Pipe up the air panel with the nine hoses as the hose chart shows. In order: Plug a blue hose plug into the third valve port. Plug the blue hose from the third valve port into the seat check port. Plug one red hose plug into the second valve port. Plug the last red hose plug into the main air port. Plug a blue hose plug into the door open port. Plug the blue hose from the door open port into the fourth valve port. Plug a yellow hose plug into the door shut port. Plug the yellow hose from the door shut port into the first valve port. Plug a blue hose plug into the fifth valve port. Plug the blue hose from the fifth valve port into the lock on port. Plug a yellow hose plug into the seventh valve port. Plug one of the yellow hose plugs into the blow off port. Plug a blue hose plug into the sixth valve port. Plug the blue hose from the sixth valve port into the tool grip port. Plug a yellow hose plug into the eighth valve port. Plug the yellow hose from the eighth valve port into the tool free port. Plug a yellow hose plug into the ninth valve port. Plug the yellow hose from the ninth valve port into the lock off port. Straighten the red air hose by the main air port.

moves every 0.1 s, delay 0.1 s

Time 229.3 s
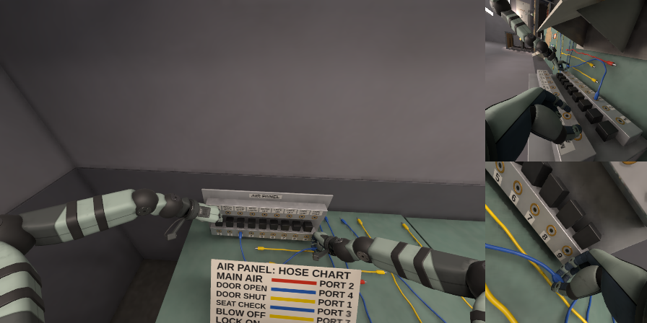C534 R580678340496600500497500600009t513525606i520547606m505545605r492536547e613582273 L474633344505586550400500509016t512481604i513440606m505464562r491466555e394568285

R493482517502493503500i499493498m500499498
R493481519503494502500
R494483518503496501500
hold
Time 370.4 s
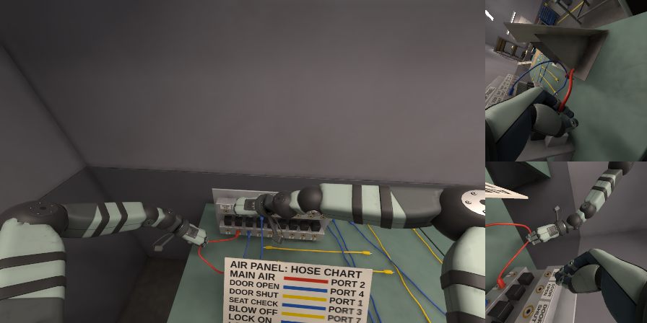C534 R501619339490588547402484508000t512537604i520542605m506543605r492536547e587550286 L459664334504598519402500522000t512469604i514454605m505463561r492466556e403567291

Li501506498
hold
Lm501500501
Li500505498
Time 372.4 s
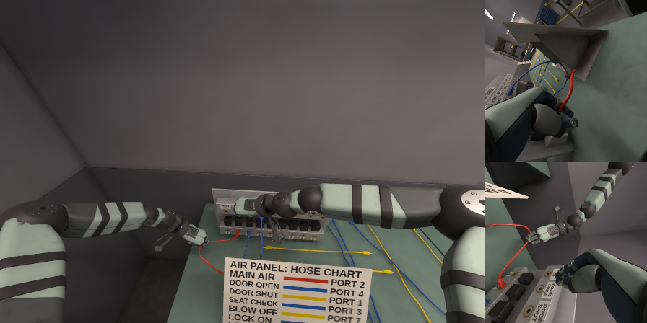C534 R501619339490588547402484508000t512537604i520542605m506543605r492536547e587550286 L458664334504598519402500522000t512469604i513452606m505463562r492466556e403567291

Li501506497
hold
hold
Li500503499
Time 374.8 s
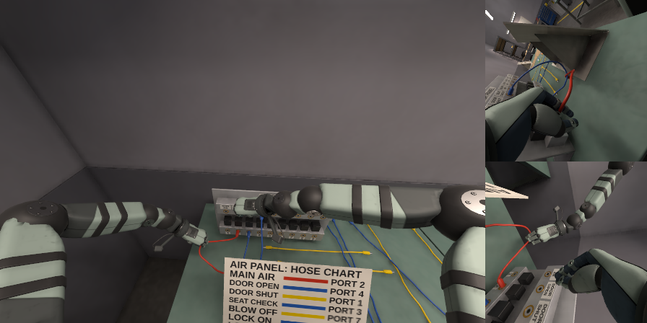C534 R501619339490588547402484508000t512537604i520542605m506543605r492536547e587550286 L458664334504598519402500522000t512469604i513452606m505463562r492466556e403567291

Li500504499
hold
hold
hold
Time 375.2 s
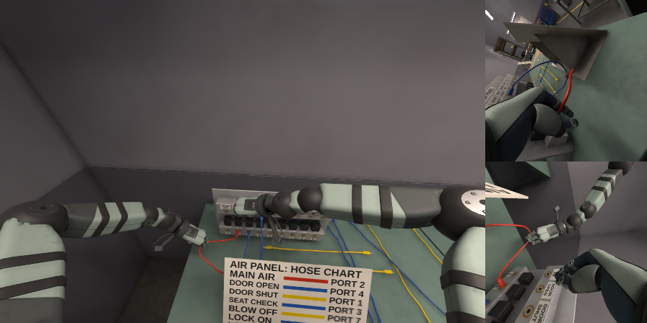C534 R501619339490588547402484508000t512537604i520542605m506543605r492536547e587550286 L458664334504598519402500522000t512469604i513452606m506464562r492466556e403567291

hold
hold
Lm499500500
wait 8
Li500504498
hold
Lm501500500
Li500503499
hold
L499498499500502500500
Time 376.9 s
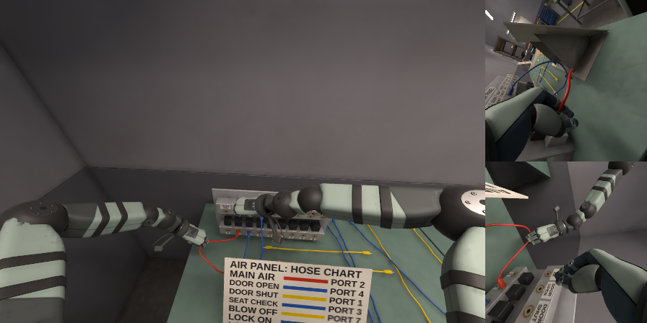C534 R501619339490588547402484508000t512537604i520542605m506543605r492536547e587550286 L458664334504598519402500522000t512469604i514453605m506463562r492466556e403567291

L500497499499504500500
L501498499498507500500
L502499499498509501500i500503500m499500500
L503500499498512501500
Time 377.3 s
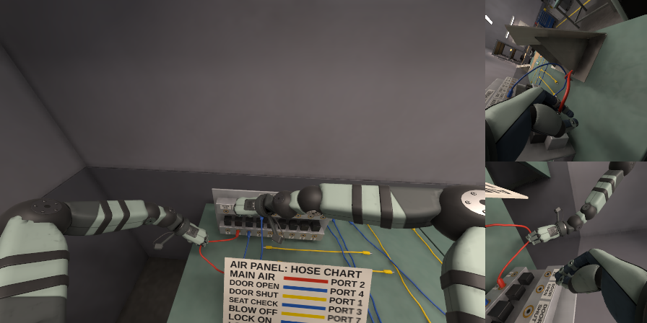C534 R501619339490588547402484508000t512537604i520542605m506543605r492536547e587550286 L459664334505598517404500527000t512469604i514453605m506463562r492466556e405567293

L504500499497515501500
L505500500496516502500
L505500500496516502500
L504499499497516502500m500499501
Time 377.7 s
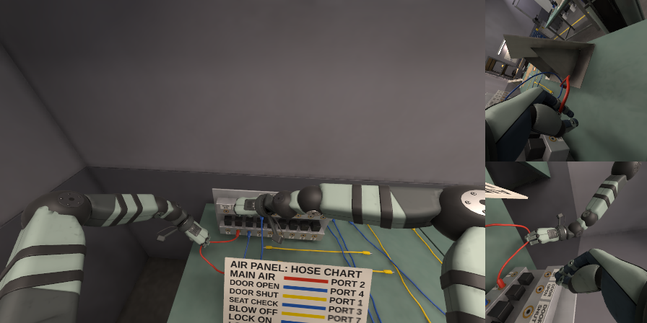C534 R501619339490588547402484508000t512537604i520542605m506543605r492536547e588550286 L460664334505599512411500545000t512469604i513453606m505464562r492466556e413566298

L502499499497516502500
L502499499497516502500
L502499498497516502500i500502499
L502498497498516503500m500500501
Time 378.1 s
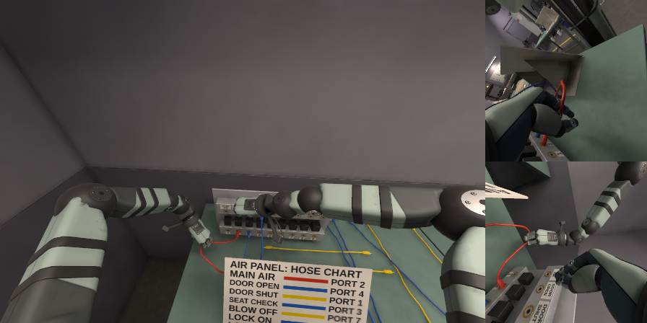C534 R501619339490588547402484508000t512537604i520542605m506543605r492536547e587550286 L462664334505600505426500567000t512469604i514454605m505463562r492466556e425566304

L502498497498516503500i500501499
L501498497498514503500
L500498497498512502500i500500499m501500501
L500498497499509501500
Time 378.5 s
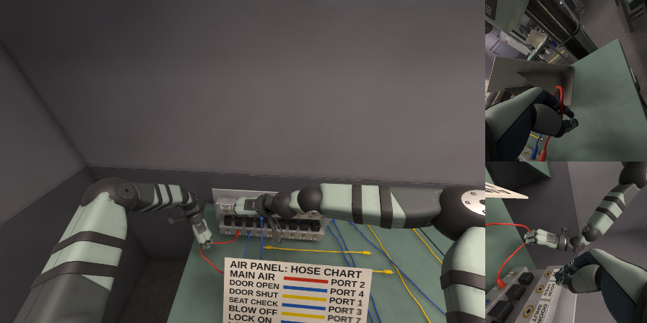C534 R501619339490588547402484508000t512537604i520542605m506543605r492536547e587550286 L462664333501600501442500581000t512469604i514454605m505463562r492466556e434565307

L499499497499506501500i500499500
L499499498499504501500
hold
L500499498500500500500i500500501
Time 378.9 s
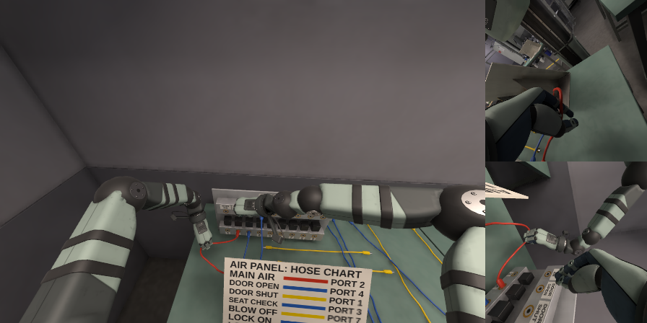C534 R501619339490588547402484508000t512537604i520542605m506543605r492536547e587550286 L462664333500600500449500586000t512469604i514453605m506463563r492466556e437565307

Lm499500500
L499498498
Li500502500
hold
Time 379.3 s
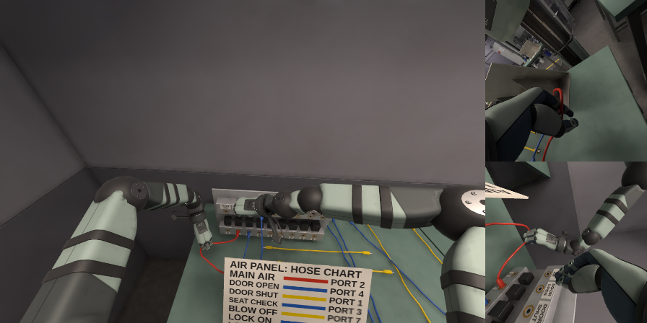C534 R501619339490588547402484508000t512537604i520542605m506543605r492536547e587550286 L462664333500600500449500586000t512469604i513452606m505463563r492466556e437565307

L498498498
L497497497i500502499
L496497495
L496496494i500502499
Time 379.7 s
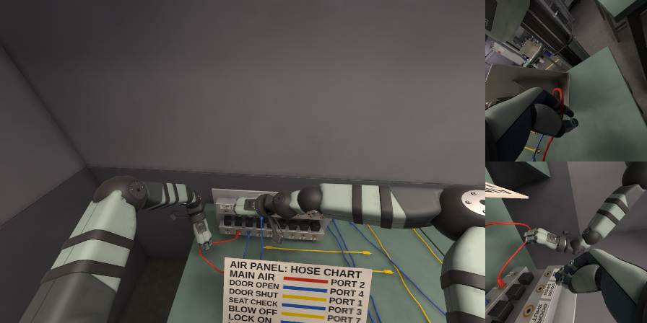C534 R501619339490588547402484508000t512537604i520542605m506543605r492536547e587550286 L461663333500600499449500586000t512469604i513452606m505463563r492466556e437564307

L495496495m500500499
L494496495
L494496495
L494496495
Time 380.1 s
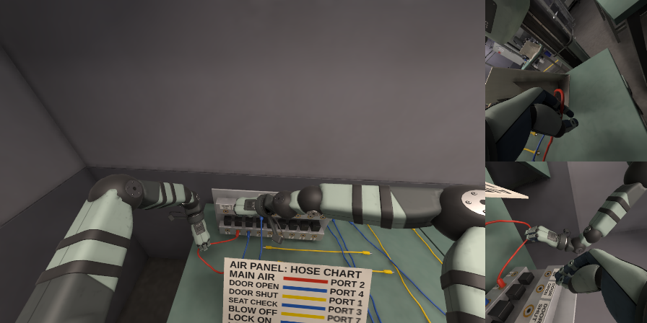C534 R501619339490588547402484508000t512537604i520542605m506543605r492536547e587550286 L460662331500600499449500586000t512469604i513453605m505463562r492466556e435563306

L494496494501499500500
L494495494
L494495495
L495496495
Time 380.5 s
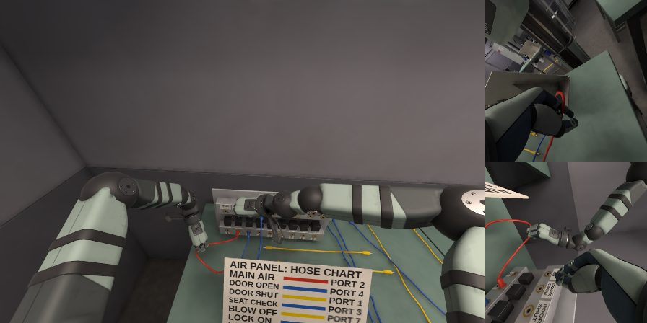C534 R501619339490588547402484508000t512537604i520542605m506543605r492536547e587550286 L458661330500600500448500585000t512469604i513453605m505463562r492466556e433560305

L495496495
L494496494
L493496494
L493495494
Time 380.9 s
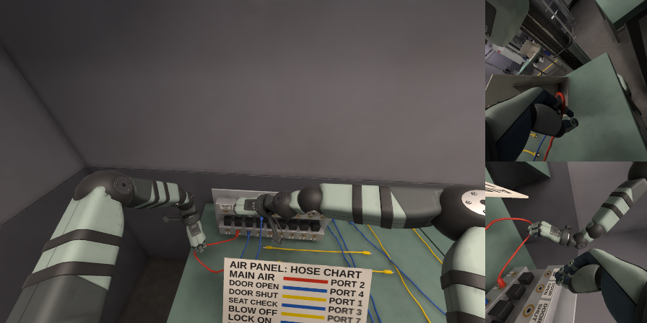C534 R501619339490588547402484508000t512537604i520542605m506543605r492536547e587550285 L457660328500600500448499585000t512469604i513452606m505463562r492466556e432559304

L493495494
L493495494
L500500499
hold
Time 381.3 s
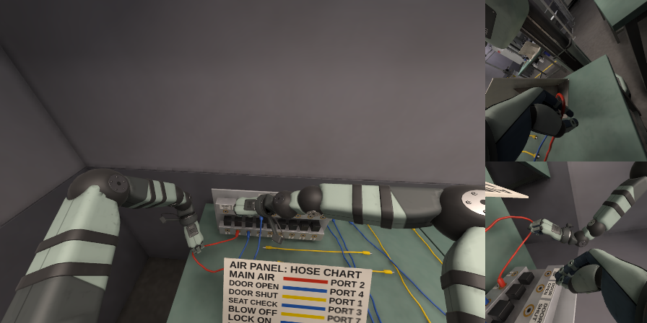C534 R501619339490588547402484508000t512537604i520542605m506543605r492536547e587550285 L455659327500600501448499585000t512469604i513452606m505463562r492466556e431557303

hold
Li500502499
hold
hold
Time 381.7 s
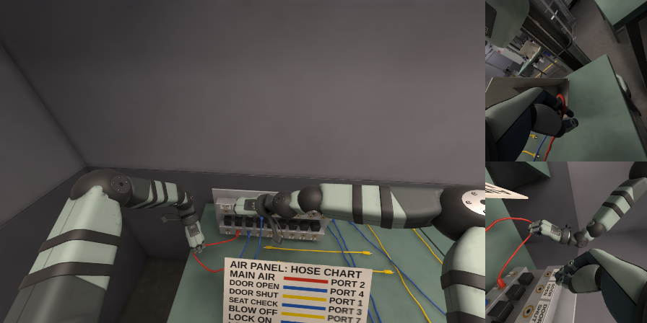C534 R501619339490588547402484508000t512537604i520542605m506543605r492536547e587550286 L456659328500600500448500585000t512469604i513453605m505463562r492466556e432558304

hold
hold
Li500501500
hold
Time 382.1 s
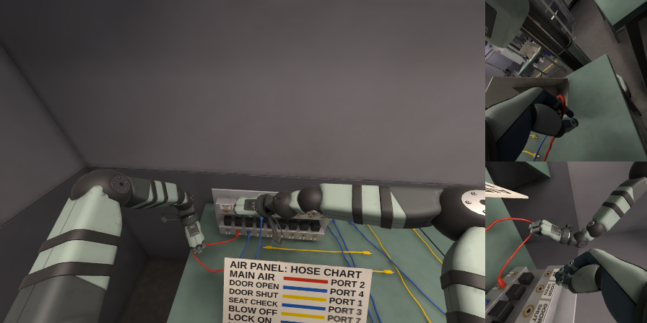C534 R501619339490588547402484508000t512537604i520542605m506543605r492536547e587550286 L456660328500600500448500585000t512469604i514453605m505463562r492466556e432558304

hold
hold
hold
hold
